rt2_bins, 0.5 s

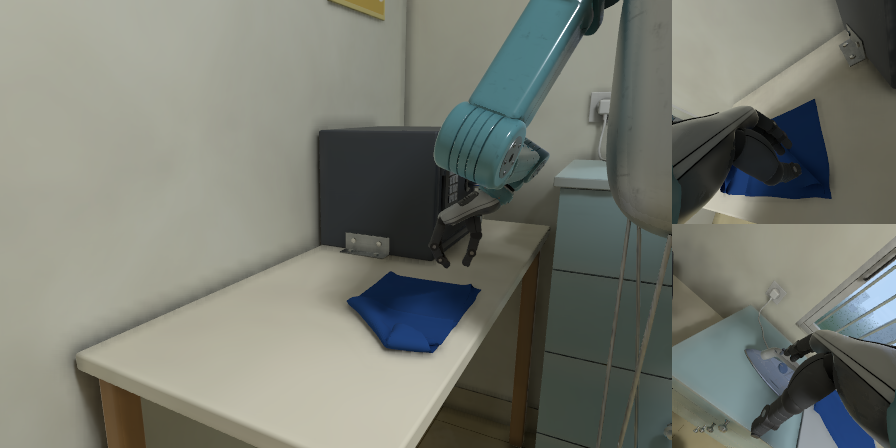R 402 76 1215, 0 0 -100, 100 0 0, 96, tips 15 -12 123, 21 106 124, 4 106 125. L 118 430 815, -1 1 -100, 49 -87 -1, 25, tips 15 -27 125, 21 -67 125, 4 -66 125. Camera -757 176 1091, 84 50 -23, 51 -86 -1

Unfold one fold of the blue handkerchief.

0 128 128 128 128 128 128 0 128 128 128 128 128 128 128 128 128 119 114 104 128 130 130 199 128 126 127 129 128 128 128 130 128
